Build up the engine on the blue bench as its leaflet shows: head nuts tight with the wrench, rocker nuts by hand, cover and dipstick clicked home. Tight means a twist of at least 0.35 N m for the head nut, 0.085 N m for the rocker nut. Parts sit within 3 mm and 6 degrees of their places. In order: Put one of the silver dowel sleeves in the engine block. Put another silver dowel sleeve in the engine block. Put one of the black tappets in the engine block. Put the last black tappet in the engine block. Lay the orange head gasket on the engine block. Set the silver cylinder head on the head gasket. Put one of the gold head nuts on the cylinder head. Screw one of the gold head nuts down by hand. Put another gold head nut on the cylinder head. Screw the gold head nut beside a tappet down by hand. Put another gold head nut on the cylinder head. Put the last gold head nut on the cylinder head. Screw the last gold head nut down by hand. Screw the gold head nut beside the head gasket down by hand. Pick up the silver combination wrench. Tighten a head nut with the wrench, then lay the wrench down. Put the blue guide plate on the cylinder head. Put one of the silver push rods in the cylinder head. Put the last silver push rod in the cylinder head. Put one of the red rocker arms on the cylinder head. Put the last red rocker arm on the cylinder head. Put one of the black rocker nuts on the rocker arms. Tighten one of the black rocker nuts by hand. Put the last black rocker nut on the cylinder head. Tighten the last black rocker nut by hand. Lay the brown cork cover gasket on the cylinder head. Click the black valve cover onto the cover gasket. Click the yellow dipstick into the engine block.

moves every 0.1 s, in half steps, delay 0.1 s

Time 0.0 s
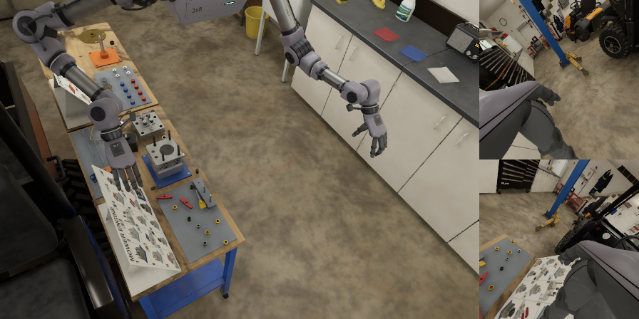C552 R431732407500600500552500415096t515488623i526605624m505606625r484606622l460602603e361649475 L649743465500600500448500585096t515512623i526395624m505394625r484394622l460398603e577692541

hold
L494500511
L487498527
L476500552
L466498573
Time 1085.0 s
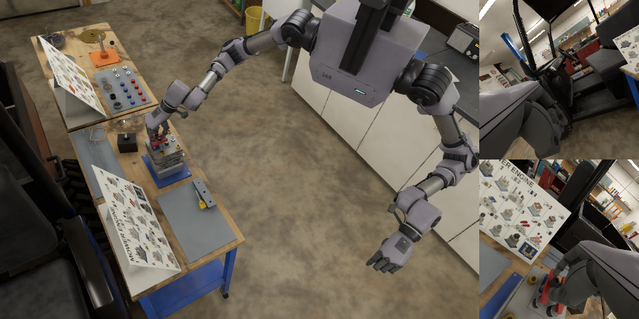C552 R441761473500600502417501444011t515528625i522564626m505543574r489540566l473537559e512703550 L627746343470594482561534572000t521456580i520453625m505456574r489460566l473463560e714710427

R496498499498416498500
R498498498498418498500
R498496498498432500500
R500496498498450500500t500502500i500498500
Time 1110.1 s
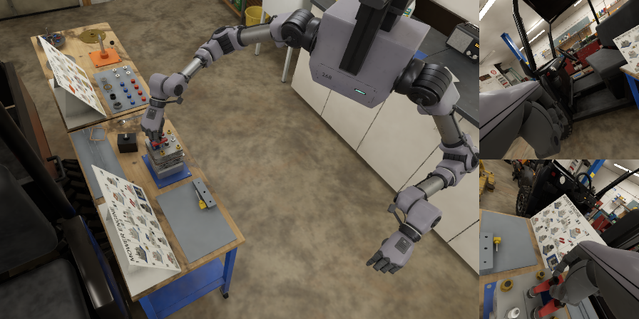C552 R440762473501600501467501406004t515532624i522560626m505543574r489540566l473538559e503693550 L627746343470594482561534572000t521456580i520453625m505456574r489460566l473463560e714710427

R502500502500558500500t500508498i499490497
R502500502500558502500t501506498m500500497r500500497
R502500502500558502500t502504499i499494498m500500497r500500497l500500498
R502502500500560502500t503502499i500496498m500500497l500500498
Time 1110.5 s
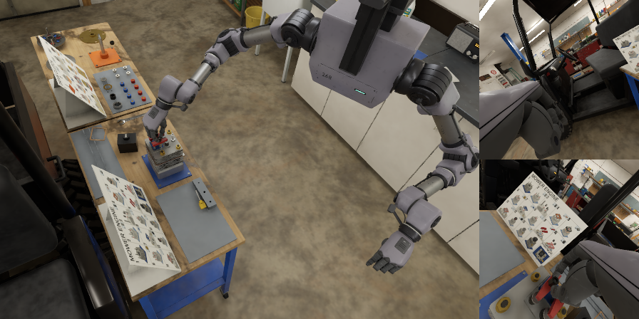C552 R440761473500600501432501427002t513533624i521558626m505543571r489540562l473538556e508696552 L627746343470594482561534572000t521456580i520453625m505456574r489460566l473463560e714710427

R502500500500558500500i500496499m500500497r500501498
R502500500500558500500t503502500i500497499l500501499
R502502502500558500500t502506499i500494498
R502502502502558502500t501507498i499493497m500501498r500501498l500501499
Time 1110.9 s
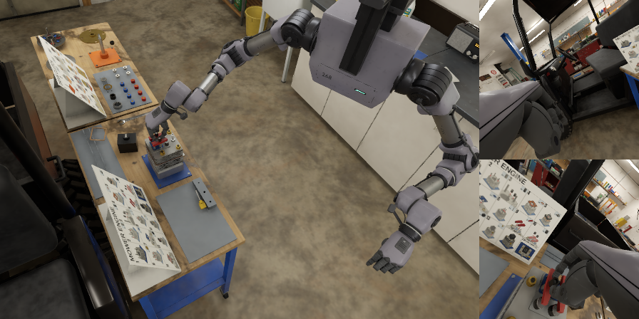C552 R440761474501600500408501461003t515532624i521558625m505543567r489541560l473539554e514706548 L627746343470594482561534572000t521456580i520453625m505456574r489460566l473463560e714710427

R502502500502558500500i499493498l500501498
R502502500502558500500t501505498i500494498m500501498
R502502502502560500500t502507499i500493498r500501499
R504502499502560500500t502506499m500500499r500501499
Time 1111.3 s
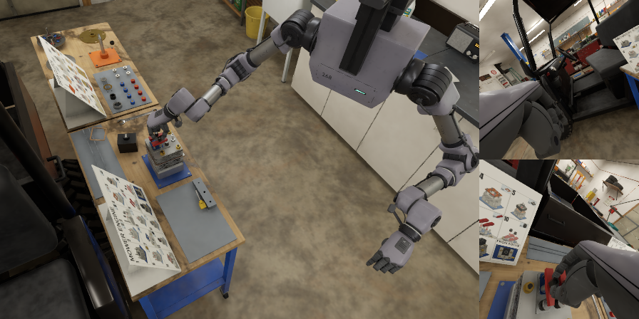C552 R441762474500600500400500502003t514533624i521557625m505544565r488542558l472540552e519716537 L627746343470594482561534572000t521456580i520453625m505456574r489460566l473463560e714710427

R504502499502558500500i499494498
R504502499502558500500t502504499i500496499
R504502499502558500500t502503499i500497499m500500501r500499501l500500501
R502502500502550500500t502502499i500498499m500500502r500499502l500499502
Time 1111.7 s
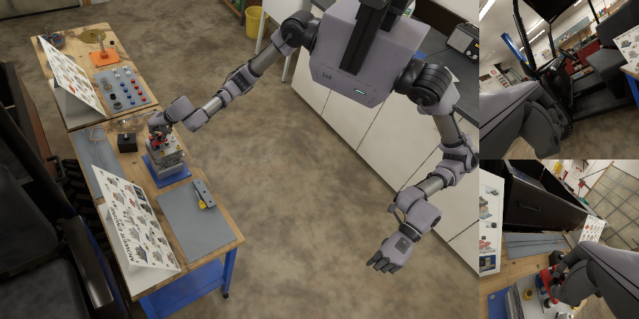C552 R441762474500600500409500542003t515533624i521557625m505544565r488542557l472540552e522723523 L627746343470594481561534572000t521456580i520453625m505456574r489460566l473463560e714710427

R502502498502536500500t502501500m500499503r500499503
R502502500502520498500m500499504r500499503l500499502
Rt501506499i499495499
Ri500496499m500500501
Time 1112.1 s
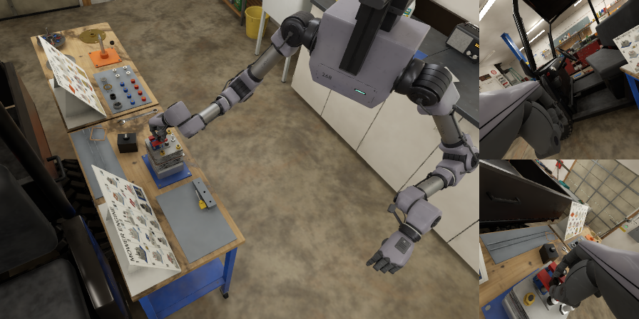C552 R441762474500600500421500561003t516532624i521558625m505543569r489541561l473539555e522724514 L627746343470594482561534572000t521456580i520453625m505456574r489460566l473463560e714710427

R502502500500500500500t501505499m500500499r500500499
Rt501503499
Rt501502499i500497499
Ri500498499r500500501
Rt501502500m500500501l500500501
Rt501504499i500496499
R500500500
Rt500503499l500500499
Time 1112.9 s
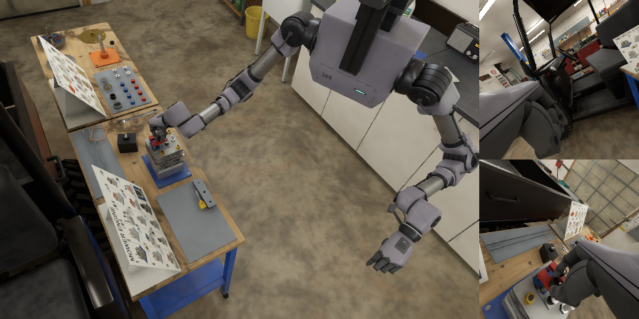C552 R441762474500600500421500561003t515533624i521558626m505543569r489541561l473539556e522724513 L627746343470594482561534572000t521456580i520453625m505456574r489460566l473463560e714710427

Rt500501500i500498499
Rt500499500i500501500l500500499
Rl500500501
Rt500499500i500501500l500500501
Rt500499500i500501500
Rt500498500i500502500
Rt500497500i500504500
Ri500504500m500500501r500500501l500500501
Ri500503500m500500503r500499503l500499502
